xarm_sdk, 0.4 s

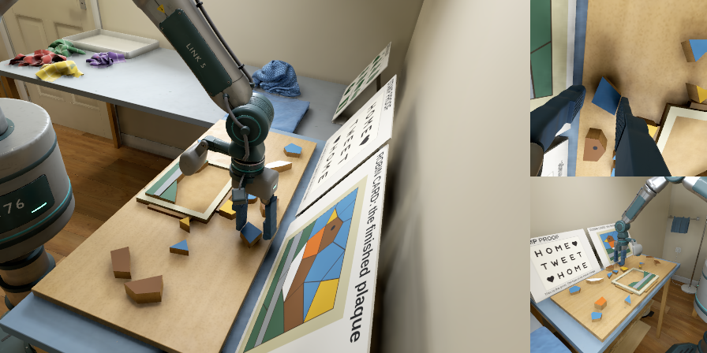R 590 251 44, 0 1 -100, -99 -13 0, 52. Camera 887 -199 554, -41 71 -58, 83 55 9
arm.set_servo_cartesian([589.7, 250.8, 43.6, -179.9, 0.3, -82.4])
arm.set_gripper_position(488)

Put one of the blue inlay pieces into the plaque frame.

arm.set_servo_cartesian([589.3, 251.4, 32.8, -179.8, 0.4, -82.4])
